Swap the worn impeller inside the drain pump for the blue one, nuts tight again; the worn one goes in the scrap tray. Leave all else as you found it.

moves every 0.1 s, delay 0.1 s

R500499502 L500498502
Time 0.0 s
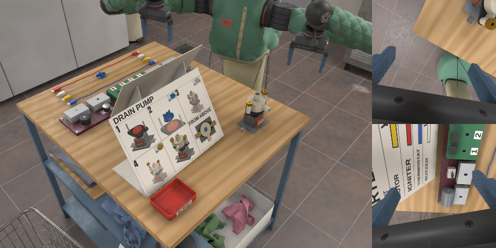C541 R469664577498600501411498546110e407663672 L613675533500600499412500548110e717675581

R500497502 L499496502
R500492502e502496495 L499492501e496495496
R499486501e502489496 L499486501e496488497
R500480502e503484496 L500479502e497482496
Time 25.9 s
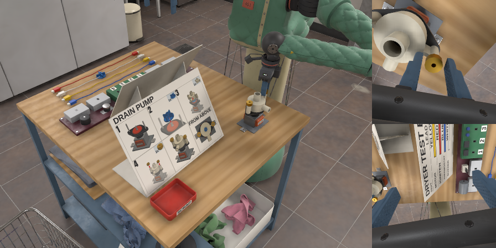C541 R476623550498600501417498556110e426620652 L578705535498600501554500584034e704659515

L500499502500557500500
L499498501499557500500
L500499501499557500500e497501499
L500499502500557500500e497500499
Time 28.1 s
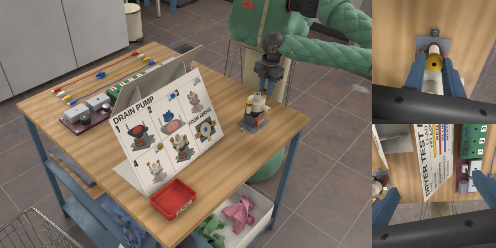C541 R476623550498600501417498556110e426620652 L580705535501600502579500439025e704658515

L499499503500442500500e496503498
L499499503500442500500e496503498
L499499503500443500500e496503498
L499499503500443500500
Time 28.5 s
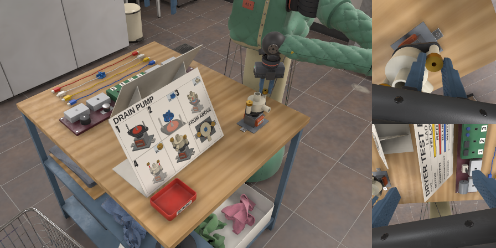C541 R476623550498600501417498556110e426621652 L580705535499600501600500507025e704658515

L499498503500442500500
L499498503500443500500
L499498503500443500500
L499498503500442500500e496502498
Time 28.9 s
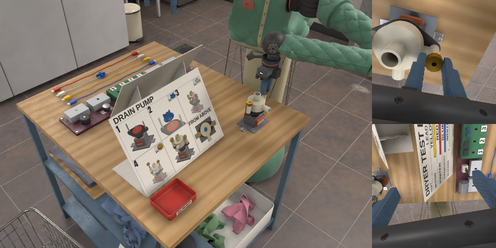C541 R476623550498600501417498556110e426621652 L579705535499600500553501585025e704660515

L499498503500443500500e496501498
L499498502500442500500e496502498
L498498502500442501500e496503499
L498498502500443501500e496504499
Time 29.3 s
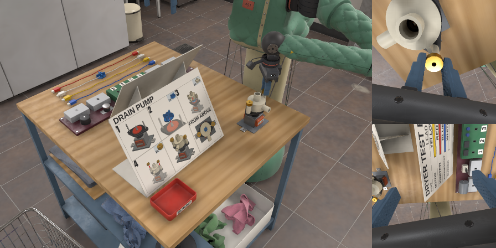C541 R476623550498600501417498556110e426621652 L579705534499600499483501599025e703659515

L498498502500442500500e496503498
L499498502500443500500
L499498502500442501500
L499498502500443500500
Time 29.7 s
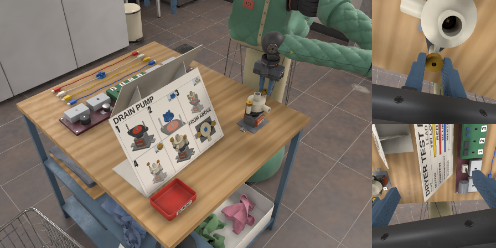C541 R476623550498600501417498556110e426620653 L579705533500600499410501544025e703660515

L499498502500443500500e496502498
L499498502499443500500e497501498
L499498502499443500500e496503498
L499498502500442500500e497504499
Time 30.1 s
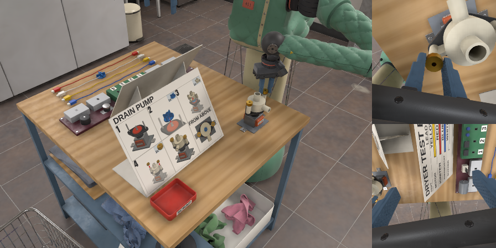C541 R476623550498600501417498556110e426621652 L580704533501600499407501463025e703660515

L499498502500447500514e497504499
L499498502500465500509
L500498502500489500500
L500499501500520500500
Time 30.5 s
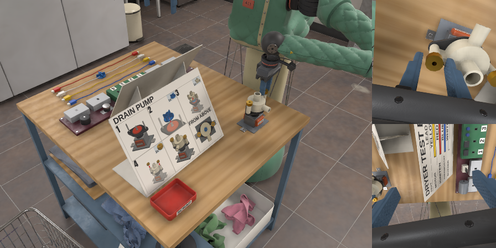C541 R476623550498600501417498556110e426620653 L581704534502600500437501423034e703661515

L500499501500543500500
L500499502500554500500
L500498502500556500500e497499498
L500498502500557500500e497498498
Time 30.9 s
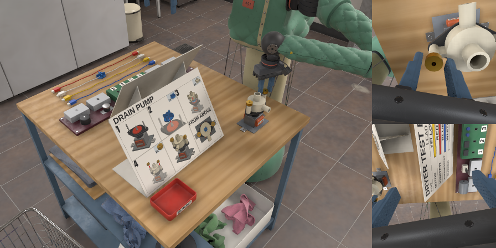C541 R476623550498600501417498556110e426620652 L580705533501600499402501483034e703661515

L500498501500556500500e497499498
L500499501500556500500e497501498
L500499501500556500500e497502499
L499498501500556500500e497501498
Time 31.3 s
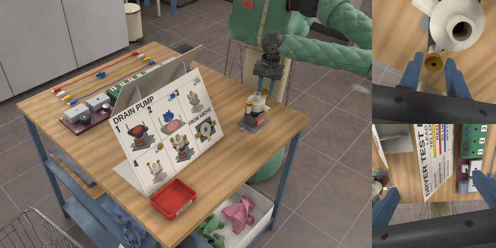C541 R476623550498600501417498556110e426621652 L579705533500600499420501560034e703660515

L499498502500556500500e497499498
L500500502500555500500e497503499
L500498501500556500500e497500499
L500500501500556500500e497500498
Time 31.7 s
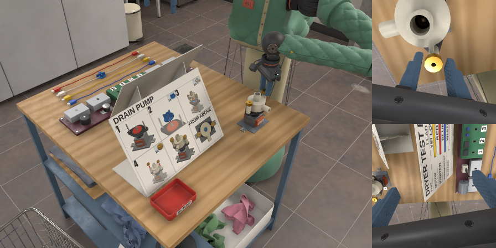C541 R476623550498600501417498556110e426620653 L579705534499600500489500599034e704659515

L500499501500557500500e497501498
L500498502500557500500e497501498
L500497502500556500500e497501499
L500498502500557500500e497502499
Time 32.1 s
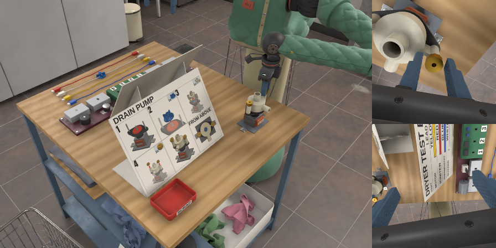C541 R476623550498600501417498556110e426621652 L579705535499600501566500575034e704659515

L499498502500556500500e497500498
L500499502499555501500e497500499
L500498501499556501500e497500499
L500499502500556500500e496501498
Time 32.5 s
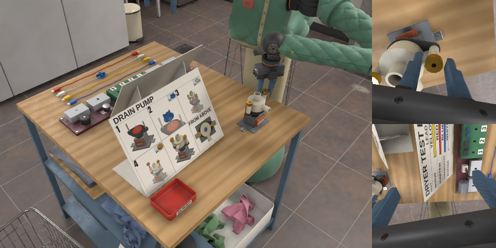C541 R476623550498600501417498556110e426620652 L580705536499600501600501504034e704658515

L500499502500557499500e495502497
L499498501500557500500e495501498
L499498501500555500500e496501498
L499498502500557500500e496500498
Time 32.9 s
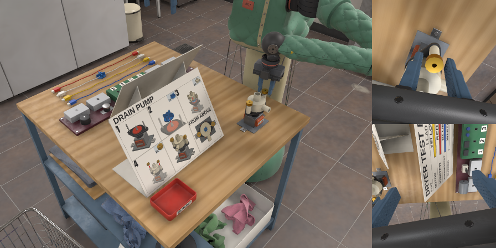C541 R476623550498600501417498556110e426620652 L580705535501600502570501429034e704658515

L500499502500552500485e496502498
L500498501500534500500
L500499501500514500500
hold
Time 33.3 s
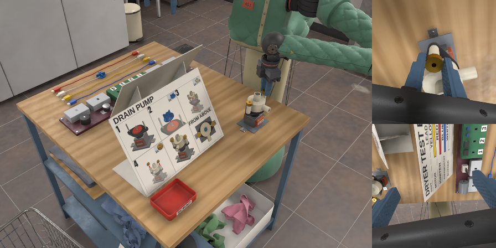C541 R476623550498600501417498556110e426621652 L581705535502600501527501404025e704658515

hold
L500498502500500500493
hold
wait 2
L499498502500477500500
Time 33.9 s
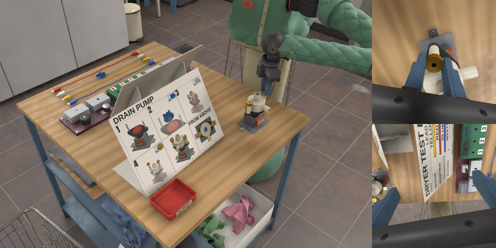C541 R476623550498600501417498556110e426621652 L581705535502600501526501403025e704658515

L499498502500455500500
L499498502500446501500e498502499
L499498502499445500500e497501498
L499498502500444500500e496502499
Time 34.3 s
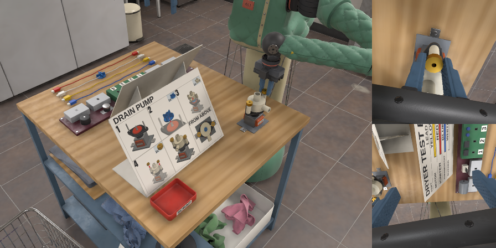C541 R476623550498600501417498556110e426621652 L580705535500600501583500444025e704658515

L499498502500444500500e496503499
L499498502500444500500e496503498
L499498503500445500504e496504498
L499498502500444500500e496504498
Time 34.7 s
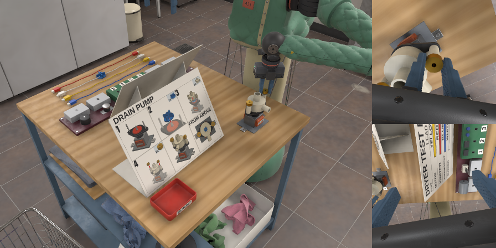C541 R476623550498600501417498556110e426621652 L579705535499600501598500521025e704658515

L499498502500445500500e497503499
L500498502500445500500e497504499
L500497502500445500500e497502499
L500497502500444500500e496504498
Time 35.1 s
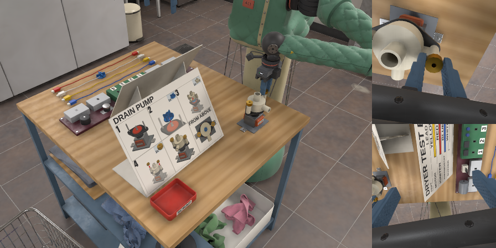C541 R476623550498600501417498556110e426620653 L579705535499600500561500580024e704659515

L499497502500445500500e496503498
L499497502500445500500e495504498
L499498502500445500500e496503498
L499498502500445500500e496504498
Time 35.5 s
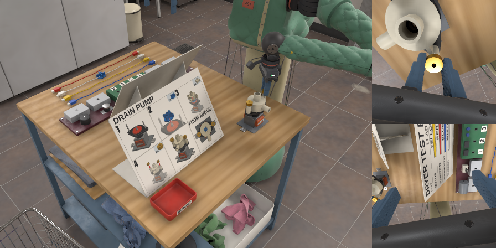C541 R476623550498600501417498556110e426621652 L579705534499600499474500597024e703659515

L499498502500446500500e496504498
L499497502500444500500e496504499
L499497502500444500500e496504499
L499496503500446500500e496502498
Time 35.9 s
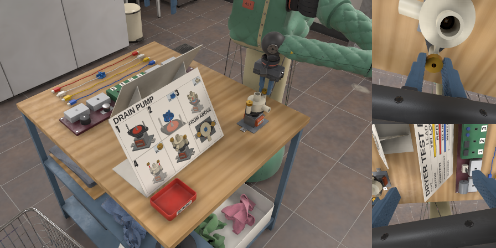C541 R476622550498600501417498556110e426620653 L579705533500600499413500549024e703660515

L499496503499445500500e496504498
L499496503500444500500e496503498
L499495503500445500500e496501498
L499495503500444500500e496503498
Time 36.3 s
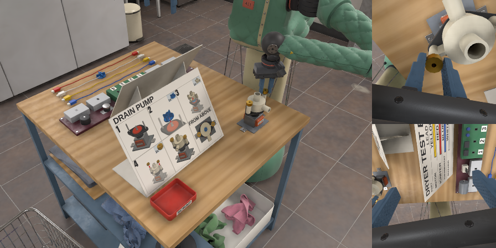C541 R476623550498600501417498556110e426621653 L580705533501600499404501471024e703661515

L499495503500448500500e497502499
L499495503500467501500
L499496502500488500500
L499498502500498500500
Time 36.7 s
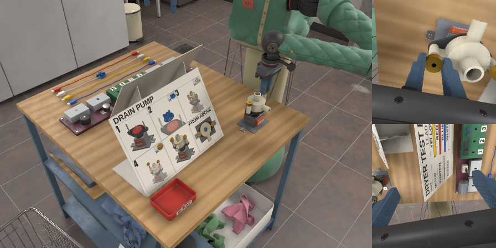C541 R476623550498600501417498556110e426620653 L581704534501600499430500429024e703660515

hold
L499497502
L499490502
L499481502
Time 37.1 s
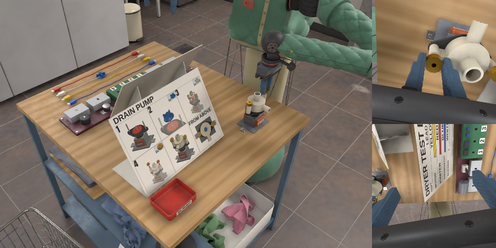C541 R476623550498600501417498556110e426620653 L581702534502600499430501429024e703660515

L496476498500503500500
L493477492500505500500
L486483481500509500500
L478490470500514500500
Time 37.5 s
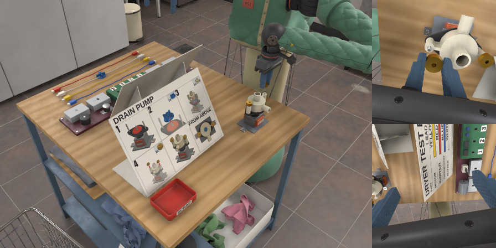C541 R476623550498600501418498556110e426620653 L578695531501600499426500432024e701658514

L471495462500518500500
L468498458500521500500e468502488
L465502455499523500500e465502488
L465507454499522501500e463505489
